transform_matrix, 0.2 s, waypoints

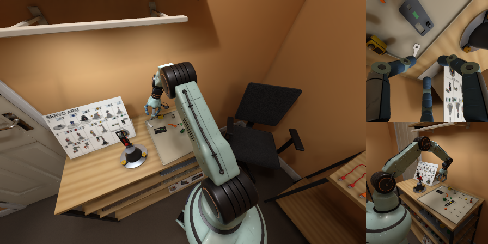R 596 -158 941, 12 33 -94, 13 93 35, 46, tips 0 -31 146, 27 15 147, -27 16 147. Base. Head -48 48. Camera 23 151 1553, 45 -50 -74, -74 -67 0
matrix: -0.984 0.131 0.123 0.596 0.165 0.929 0.331 -0.158 -0.071 0.346 -0.935 0.941; gripper: 0.046; thumb: 0.000 -0.031 0.146; index: 0.027 0.015 0.147; middle: -0.027 0.016 0.147
base: 0.000 0.000 0.000
head: -0.839 0.839

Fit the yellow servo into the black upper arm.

matrix: -0.987 -0.128 0.099 0.607 -0.102 0.966 0.237 -0.184 -0.126 0.224 -0.966 0.931; gripper: 0.045; middle: -0.027 0.015 0.147
